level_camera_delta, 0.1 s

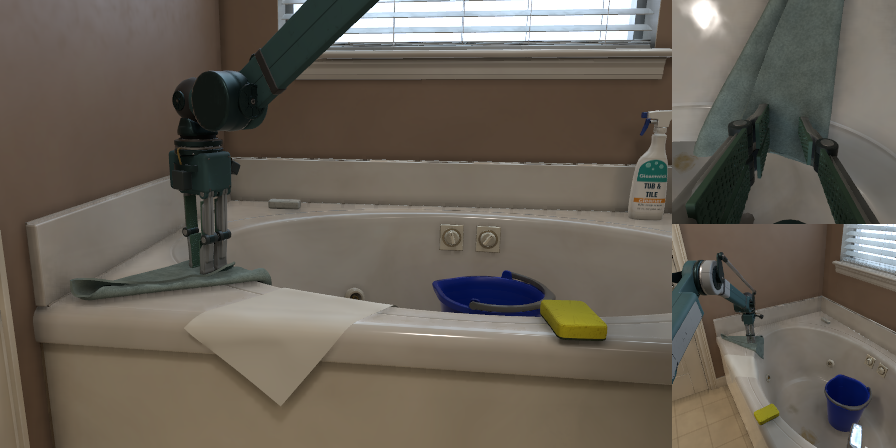R -259 316 1066, 0 100 0, -80 0 60, 40. Camera 847, 0 23 97, 100 0 0

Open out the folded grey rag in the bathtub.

R504504502500504500501
